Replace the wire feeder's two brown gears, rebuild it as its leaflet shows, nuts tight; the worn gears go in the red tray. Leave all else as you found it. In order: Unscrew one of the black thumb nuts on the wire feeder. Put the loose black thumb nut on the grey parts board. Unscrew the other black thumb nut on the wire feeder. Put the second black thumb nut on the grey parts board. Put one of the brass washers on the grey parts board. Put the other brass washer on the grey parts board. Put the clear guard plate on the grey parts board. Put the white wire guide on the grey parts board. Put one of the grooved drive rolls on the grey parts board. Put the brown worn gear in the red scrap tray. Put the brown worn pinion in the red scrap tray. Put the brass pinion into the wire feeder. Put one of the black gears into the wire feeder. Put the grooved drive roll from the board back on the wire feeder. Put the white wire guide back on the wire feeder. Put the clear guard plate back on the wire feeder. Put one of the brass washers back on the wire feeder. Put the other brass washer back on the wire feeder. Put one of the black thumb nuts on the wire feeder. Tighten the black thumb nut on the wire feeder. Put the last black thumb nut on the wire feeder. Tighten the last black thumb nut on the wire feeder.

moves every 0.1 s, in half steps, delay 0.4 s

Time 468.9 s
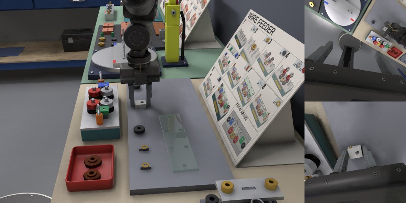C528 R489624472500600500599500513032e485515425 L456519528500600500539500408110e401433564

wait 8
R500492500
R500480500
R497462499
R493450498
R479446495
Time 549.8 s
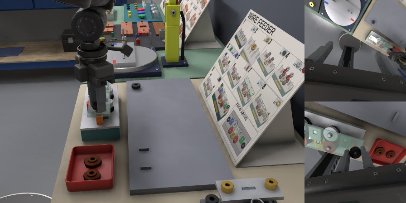C528 R465606436500600500556500417029e469516379 L456519528500600500539500408110e401433564

R500500500500584500500
R500500500500584500500
R500500500500584500500
R500500500500584500500
R500500500500584500500
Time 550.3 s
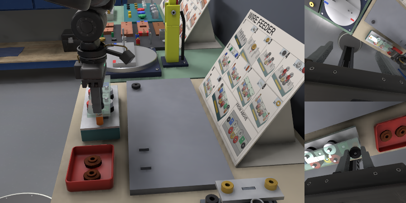C528 R465606436500600500489500401029e468517379 L456519528500600500539500408110e401433564

R500500500500584500500
R500500500500586500500
R500500500500584500500
R500500500500584500500
R500500500500584500500
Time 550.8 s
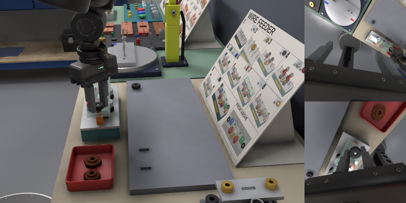C528 R465606435500600500425500434029e468518379 L456519528500600500539500408110e401433564

R500500500500584500500
R500500500500584500500
R500500500500586500500
R500500500500586500500
R500500500500584500500
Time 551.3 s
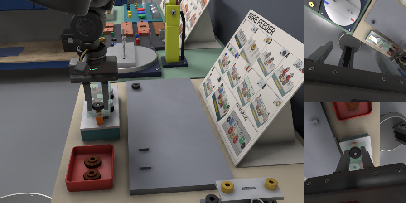C528 R465606435500600500400500503029e468518378 L456519528500600500539500408110e401433564

R500500500501584502500
R500500500501566502500
R500500500500534500500
R500500500500510500500
hold
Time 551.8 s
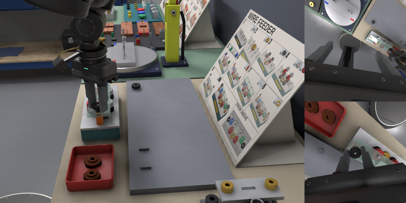C528 R465606435500600500429500570029e467519378 L456519528500600500539500408110e401433564

hold
R500500500500500500516
hold
hold
hold
hold
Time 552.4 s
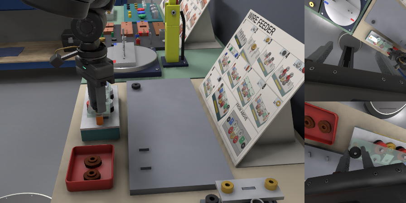C528 R465606435500600500441500581029e467519378 L456519528500600500539500408110e401433564

hold
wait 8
R500500500500486500500
R500500500500460500500
R498500501500442500500
R498500501500436500500
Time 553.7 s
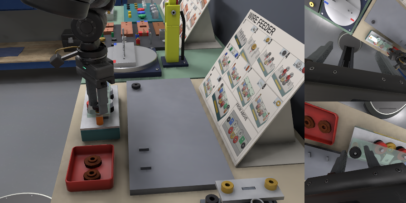C528 R465606435500600500441499581045e467519378 L456519528500600500539500408110e401433564

R500498500500434500500
R500498500500434500500
R500500500500436500500
R500500500500436500500
R501500502500434500500
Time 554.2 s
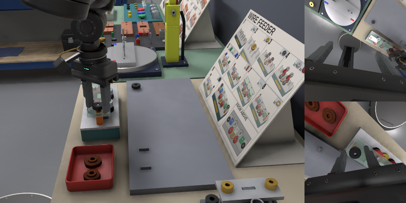C528 R465606435499600500411499545045e467520378 L456519528500600500539500408110e401433564

R501500502500434500500
R500500500500436500500
R499500498500436500500
R499500498500434500500
R500500500502434499500
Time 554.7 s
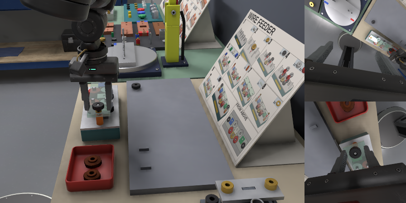C528 R465606436499600500401499488045e467520378 L456519528500600500539500408110e401433564

R498498501502434499500
R498498501500436500500
R500500500499436498500
R501500502499436498500
R500500500500434500500
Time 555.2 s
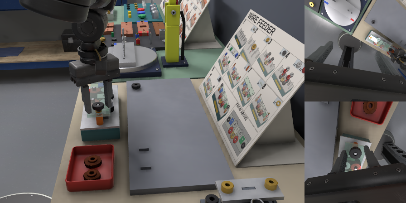C528 R465606435499600500423500436045e467521378 L456519528500600500539500408110e401433564

R500500500500434500500
R500500500500436500500
R500500500500436500500
R500500500500436500500
R500500500500434500500
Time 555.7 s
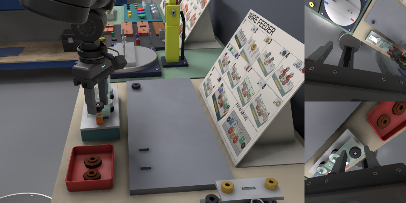C528 R465606435500600500471500404045e467521378 L456519528500600500539500408110e401433564

R498498501500434500500
R498498501500434500500
R500500500500436500500
R500500500500450500500
R500500500500474500500
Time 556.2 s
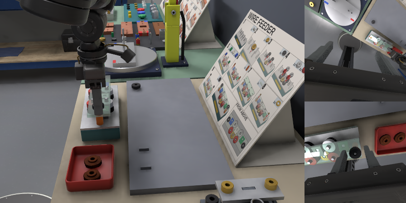C528 R465606436500600500528500404045e467522378 L456519528500600500539500408110e401433564

R498500501500492500500
hold
R500500500
hold
hold
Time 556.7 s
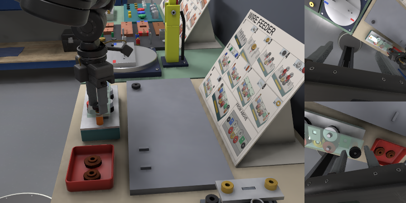C528 R465606436500600500560500420045e467522378 L456519528500600500539500408110e401433564

hold
R500500500500500500497
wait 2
R498498501500500500497
R498498501500500500497
R500500500500500500497
R500500500500500500497
R500500500500500500497
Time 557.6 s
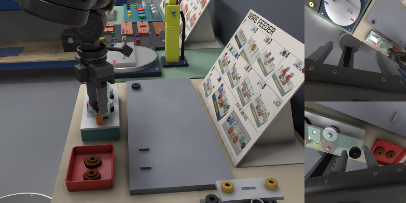C528 R465606435500600500560500420041e467522378 L456519528500600500539500408110e401433564

R500500500500500500497
R500500500500500500497
R500500500500500500497
R500500500500500500497
R500500500500500500497
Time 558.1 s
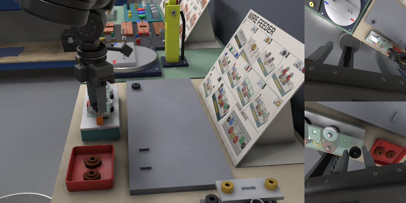C528 R465606435500600500560500420033e467522378 L456519528500600500539500408110e401433564

hold
R500500500500500500497
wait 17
R500500500500518500500
R500500500500550500500
R500500500500574500500
R500500500500584500500
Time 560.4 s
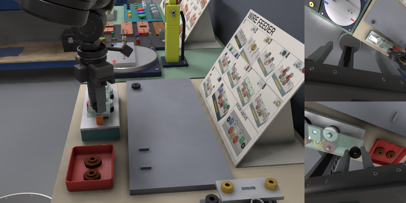C528 R465606436500600500560500420029e467522378 L456519528500600500539500408110e401433564

R500500500500586500500
R500500500500584500500
R500500500500584500500
R500500500500584500500
R500500500500586500500
